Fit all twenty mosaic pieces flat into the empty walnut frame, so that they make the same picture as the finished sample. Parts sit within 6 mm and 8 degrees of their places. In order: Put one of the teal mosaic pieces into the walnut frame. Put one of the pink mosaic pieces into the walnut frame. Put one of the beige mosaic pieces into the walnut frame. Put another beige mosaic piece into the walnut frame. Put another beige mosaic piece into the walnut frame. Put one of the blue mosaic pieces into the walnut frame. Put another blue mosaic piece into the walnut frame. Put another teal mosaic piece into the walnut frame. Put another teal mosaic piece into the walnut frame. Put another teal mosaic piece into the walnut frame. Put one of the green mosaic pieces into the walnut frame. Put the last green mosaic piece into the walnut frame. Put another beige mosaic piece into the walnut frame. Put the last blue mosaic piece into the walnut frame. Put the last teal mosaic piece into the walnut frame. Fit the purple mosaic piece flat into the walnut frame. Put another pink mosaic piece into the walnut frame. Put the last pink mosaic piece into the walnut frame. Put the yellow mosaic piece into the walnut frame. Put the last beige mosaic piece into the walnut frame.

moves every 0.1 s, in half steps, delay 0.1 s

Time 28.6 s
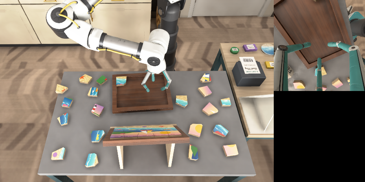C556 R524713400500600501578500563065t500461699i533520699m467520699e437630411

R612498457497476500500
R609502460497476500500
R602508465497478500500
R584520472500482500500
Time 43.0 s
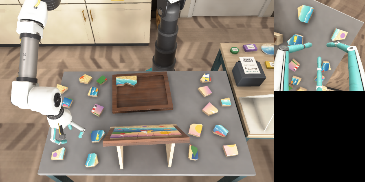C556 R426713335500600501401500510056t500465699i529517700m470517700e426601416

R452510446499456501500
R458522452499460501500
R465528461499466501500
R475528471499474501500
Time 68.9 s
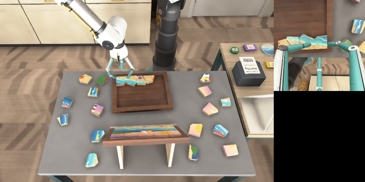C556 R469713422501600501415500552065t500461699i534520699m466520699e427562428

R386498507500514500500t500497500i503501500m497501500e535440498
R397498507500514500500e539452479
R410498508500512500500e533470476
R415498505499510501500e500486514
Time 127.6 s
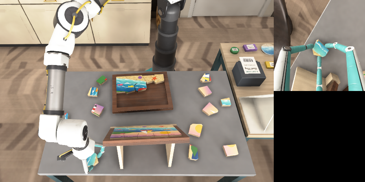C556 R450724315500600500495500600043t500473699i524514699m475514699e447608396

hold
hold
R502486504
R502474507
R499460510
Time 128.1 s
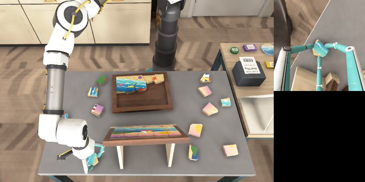C556 R450721315500600500495500600043t500473699i524514699m475514699e446607396

R495450517500496500500
R484446532500490500500
R472448550500482500500
R457460572500474500500
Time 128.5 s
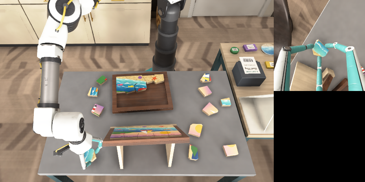C556 R447714319500600500490500599042t500473699i524514699m475514699e439603402

R449474586501468499500
R457488600503464500500
R476494607503462500500
R500496613500460500500
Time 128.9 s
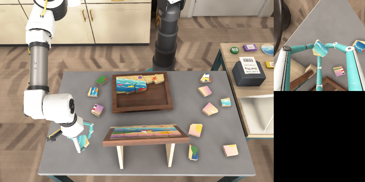C556 R439711337500600500467500594042t500473699i524514699m475514699e426602417

R520496615500462500500
R534496615501462499500
R544496613503464500500e465506577
R550496610503462500500t500504500i492497498m508497498
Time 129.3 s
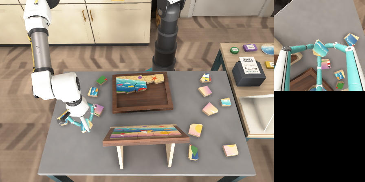C556 R444711354500600500448500586042t500473699i524514699m475514699e417603433

R555496607501462499500
R562498600501460499500
R569498593501458499500e487500540
R579498586501456499500e494500524
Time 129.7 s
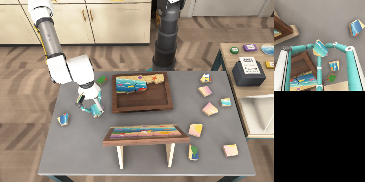C556 R454711372500600500429500571042t500473699i524514699m476515699e412602443

R587498577501458499500e496500513
R595496568501460499500e503498491
R602498561501462499500e509498473
R605500555501462501500e513500457
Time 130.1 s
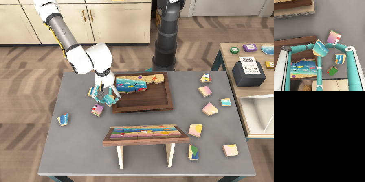C556 R469711385500600500414500551042t500473699i524514699m476515699e412602444

R606500551500462500500e517500447
R606500551501464499500
R606498551501464499500
R609496551501464499500
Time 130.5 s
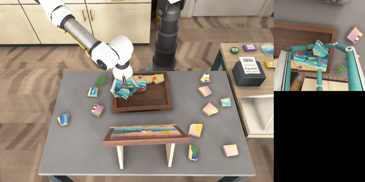C556 R490712395500600500404500527042t500473699i524514699m476515699e417602433

R609496551500464500500
R608498552500464500500
R602502552501464499500
R586512549501468499500e564502412
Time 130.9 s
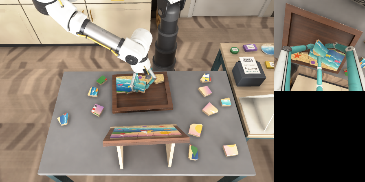C556 R508712404500600500400500505042t500473699i524514699m476515699e426603416

R570520542501474499500e563502425
R549520530500482500500e549502445
R535516522500488500500
R517508514
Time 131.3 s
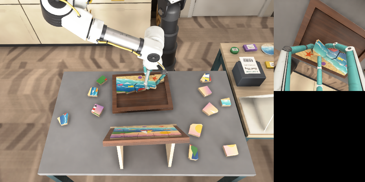C556 R516715408500600501400500495042t500473699i524514699m476515699e437603403

R509502508501496499500
hold
hold
hold
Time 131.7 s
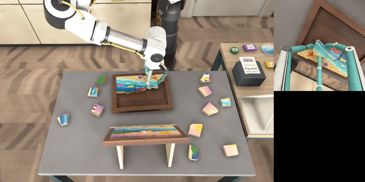C556 R517716409500600501400500493042t500473699i524514699m476515699e438604402

hold
R501498501497500500500
R501500501
R500506503
R500510503
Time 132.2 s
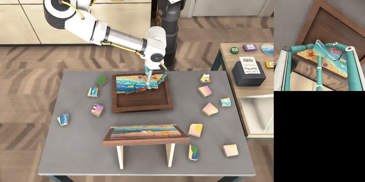C556 R517716409500600500400500493042t500473699i524514699m476515699e438604402

R499512501
R499508504
R493504510
R492500514
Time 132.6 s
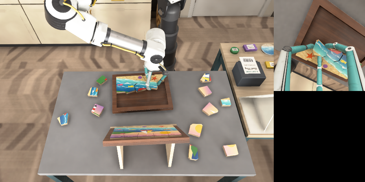C556 R516718409500600500400500493042t500473699i524514699m476514699e438604402

hold
hold
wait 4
R500500500
R500502500
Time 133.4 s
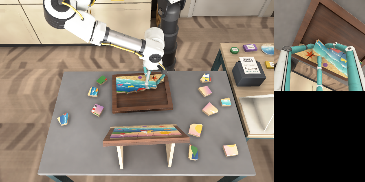C556 R516718410500600500400500493042t500473699i524514699m476514699e438604403

hold
hold
Rt500502499i496498499m504499499
Rt500501500i500500501m500500501
Rt500499500i501501500m499501500
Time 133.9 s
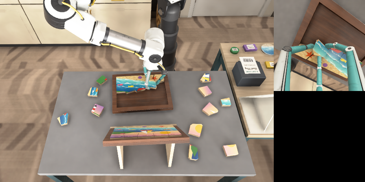C556 R516719410500600501400500493043t500473699i524514699m475514699e438604403

Rt500498500i501501499m499501500
Rt500497500i501501499m498501500
Ri502501500m497502501
hold
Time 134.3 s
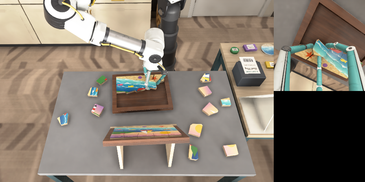C556 R516719410500600501400500493047t500470699i526515699m474514698e438604403

Ri501500500m496503501
hold
Rm496503501
Rm496503501
Rm496503501
Rm495503501
Rm496503502
R500494503m496503502
R500486503
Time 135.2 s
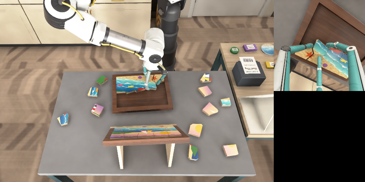C556 R516718410500600500400500493050t500470699i527515699m472517699e438604403

R507476501500506500500
R521468498500514500500t500498500m502499499
R541468495500524500500m503498499
R556478490500532500500m503498499
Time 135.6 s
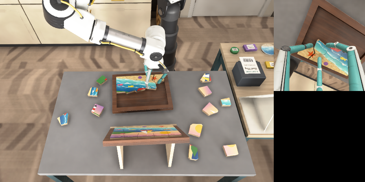C556 R518714409500600501400500500052t500468699i527515699m471517699e439603402

R568488487500540500500
R572494485500542500500m501499500
R573496487500544500500
R573496487500544500500
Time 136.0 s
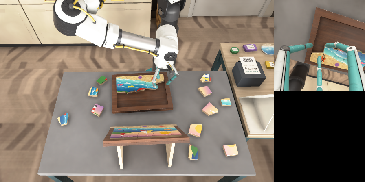C556 R530713407500600501403500525051t500468699i527515699m472516699e451604392

R575496488500544500500e570504458
R575496488500544500500e570504461
R575496488500544500500
R573498487500544500500
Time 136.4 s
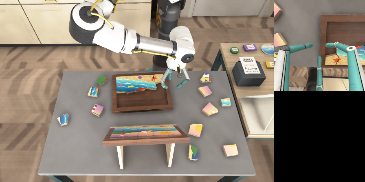C556 R543713404500600501413499550051t500468699i527515699m472516699e465605385

R573498487499544499500i501501500m499500500
R572498488499544499500
R572498488499544499500
R573498487500544500500
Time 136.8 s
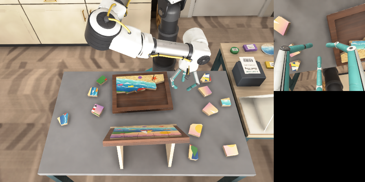C556 R556712401500600501430500572052t500468699i528516699m472516699e477607380

R573498487500544500500
R572498485500544500500
R570500487499544499500e559506490
R572500485499544499500
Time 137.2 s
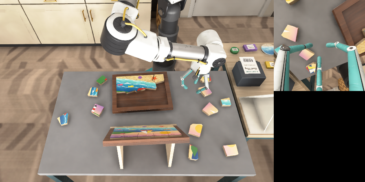C556 R570713398500600501455500589052t500468699i528516699m472516699e488610378

R572498485499544499500
R570498484500544500500
R569498483500542500500
R570498481500542500500
